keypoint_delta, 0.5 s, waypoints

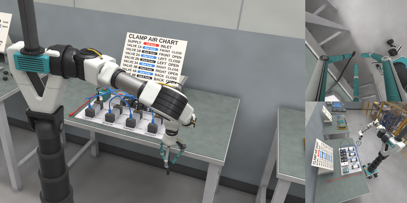R 129 1003 1183, 1 99 11, -98 3 -20, 37, tips 0 -25 199, 21 13 200, -21 13 200. Base. Camera 1803, 2 48 87, 100 -5 0

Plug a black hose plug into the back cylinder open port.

R501533508504499503495499501t500500500i500500500m500500500 B500500500
